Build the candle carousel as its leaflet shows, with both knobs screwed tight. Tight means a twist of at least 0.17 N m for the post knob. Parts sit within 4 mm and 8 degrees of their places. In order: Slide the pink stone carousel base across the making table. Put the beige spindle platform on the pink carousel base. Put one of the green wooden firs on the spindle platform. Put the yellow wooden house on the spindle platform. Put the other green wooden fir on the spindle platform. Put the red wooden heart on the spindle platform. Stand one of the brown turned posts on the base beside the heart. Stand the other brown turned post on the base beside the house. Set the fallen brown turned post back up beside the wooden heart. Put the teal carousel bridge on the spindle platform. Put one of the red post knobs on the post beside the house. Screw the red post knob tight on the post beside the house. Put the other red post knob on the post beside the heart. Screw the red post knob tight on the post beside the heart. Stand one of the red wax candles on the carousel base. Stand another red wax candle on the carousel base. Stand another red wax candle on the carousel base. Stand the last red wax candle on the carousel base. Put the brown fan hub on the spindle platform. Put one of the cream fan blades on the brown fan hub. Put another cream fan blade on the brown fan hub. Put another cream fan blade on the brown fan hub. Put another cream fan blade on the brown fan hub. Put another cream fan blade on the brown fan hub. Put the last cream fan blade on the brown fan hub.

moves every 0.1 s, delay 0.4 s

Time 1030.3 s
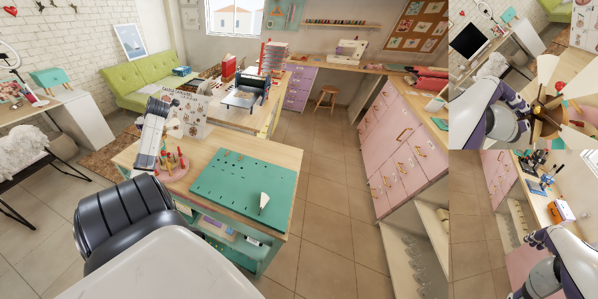C542 R613576276500600500592500538096t515488623i521606624m504606625r487607622l472604602e626541192 L417615403488599509580515442002t514464624i524447626m506445626r490457556l478458551e432619317 E551542

Lt501510500r500503504
Lr500502503l500500502
Lt500504501m501500500r500501503l500500502
Lt500502501
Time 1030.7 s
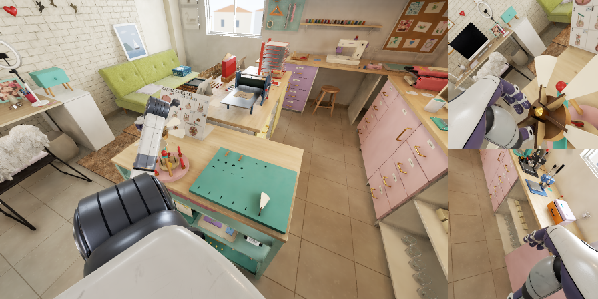C542 R613576276500600500592500538096t515488623i521606624m504606625r487607622l472604602e626541192 L417615403488599509580515442028t515476623i523432626m506433625r490459560l478459555e432619317 E551542

L501498500t500501501
L501489500t499500501r500499501l501501501
L503480499500504500500t499498501i500501500r500499501
L507475494501515499500t499493500r500499501
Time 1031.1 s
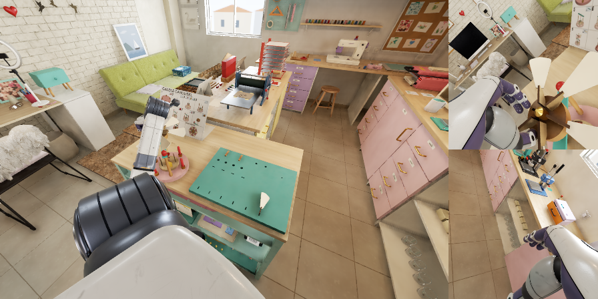C542 R613576276500600500592500538096t515488623i521606624m504606625r487607622l472604602e626541192 L417615403488599509580515442034t516481624i523432626m506432625r490461564l478460559e432619317 E551542

L514477487501527498500t500493500
L521483481501536497500e492507482
L529489477500540496500
L537495471499542496500
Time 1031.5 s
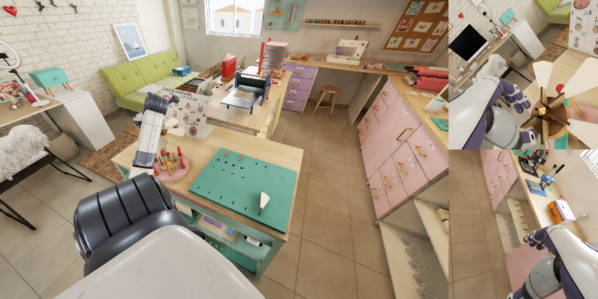C542 R613576276500600500592500538096t515488623i521606624m504606625r487607622l472604602e626541191 L418610402489599510578515439033t515480625i523433626m507432625r490460565l479461560e431617318 E551542

L545500466499542496500
L553505463498541496500
L558508463498540496500e494506477
L560510464497537496500e478497474
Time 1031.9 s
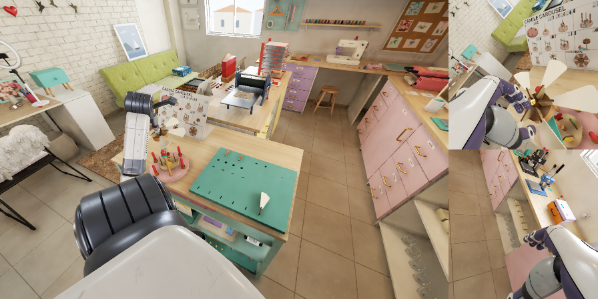C542 R613576276500600500592500538096t515488623i521606624m504606625r487607622l472604602e626541192 L428604395499599514539513409026t515474625i523433626m507432625r490460566l479461560e429620313 E551542

L560514464496535496500e482498478
L558518464496532496500
L559521465497531497500
L559524467497530498500
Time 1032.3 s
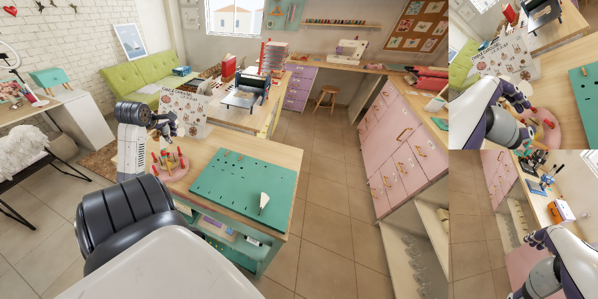C542 R613576276500600500592500538096t515488623i521606624m504606625r487607622l472604602e625541191 L449606381509599510485511402026t515474625i523433626m507432625r490460566l479461560e429624304 E551542

L558526469496530498500
L559529469496530498500
L558530471496530499500
L558532472496530499500
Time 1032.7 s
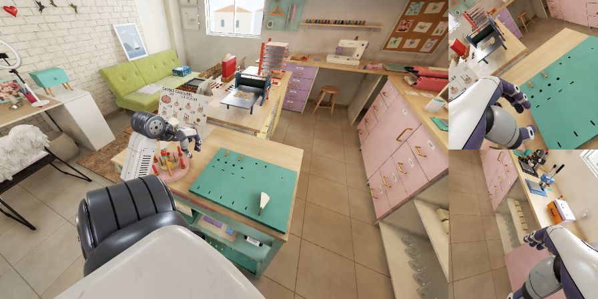C542 R613576276500600500592500538096t515488623i521606624m504606625r487607622l472604602e626541191 L473613366515599500444508417026t515474625i523433626m507432625r490460566l479461560e426625297 E551542

L558535474496531500500e517505513
L558539475496531500500e522506516
L559542476497533500500e527505521
L558544479497535501500e532503527
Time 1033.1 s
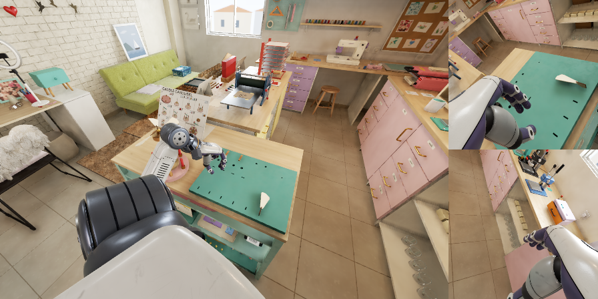C542 R613576276500600500592500538096t515488623i521606624m504606625r487607622l472604602e626541192 L497624354513599489415505447026t515474625i523433626m507432625r490460566l479461560e429627296 E551542

L555545483497536502500e540502530
L552545486497536502500e547501530
L546543488497532502500
L534535492498524501500
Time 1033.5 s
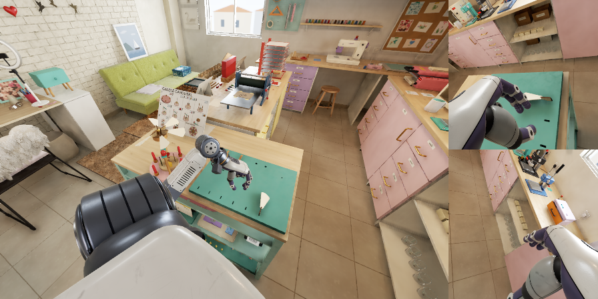C542 R613576276500600500592500538096t515488623i521606624m504606625r487607622l472604602e626541192 L519639344505598480401503489026t515474625i523433626m507432625r490460566l479461560e437629303 E551542

L521524496499515501500
L508511499
L502503500
hold
